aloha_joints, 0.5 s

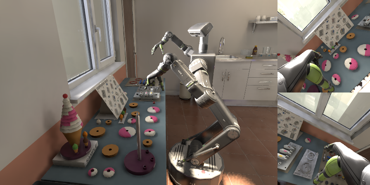R joints 93 69 -53 98 90 -91 27, 473 -342 416, -1 18 -98, 100 10 1, 96, tips 15 -12 123, 21 106 124, 4 106 125, -13 107 122, -28 104 102. L joints -34 65 74 132 85 -96 18, 295 430 297, 0 0 -100, -100 0 0, 71, tips 15 12 123, 15 -104 124, 6 -44 74, -10 -40 66, -22 -39 59. Torso joints 420. Base. Camera 12 1398 648, 35 -87 -35, -93 -36 -4
[-0.595, 1.139, 1.291, 2.304, 1.485, -1.678, 0.316, 0.74, 0.015, 0.012, 0.123, 0.015, -0.104, 0.124, 0.006, -0.044, 0.074, -0.010, -0.040, 0.066, -0.022, -0.039, 0.059, 1.622, 1.200, -0.923, 1.711, 1.565, -1.591, 0.477, 1.00, 0.015, -0.012, 0.123, 0.021, 0.106, 0.124, 0.004, 0.106, 0.125, -0.013, 0.107, 0.122, -0.028, 0.104, 0.102, 0.420, 0.000, 0.000, 0.000]

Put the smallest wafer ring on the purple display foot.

[-0.592, 1.134, 1.301, 2.316, 1.490, -1.687, 0.321, 0.74, 0.015, 0.012, 0.123, 0.015, -0.106, 0.124, 0.006, -0.044, 0.074, -0.010, -0.040, 0.066, -0.021, -0.039, 0.059, 1.622, 1.212, -0.918, 1.718, 1.572, -1.590, 0.476, 1.00, 0.015, -0.012, 0.123, 0.021, 0.106, 0.124, 0.004, 0.106, 0.125, -0.013, 0.107, 0.122, -0.028, 0.104, 0.102, 0.420, 0.037, 0.022, -0.044]
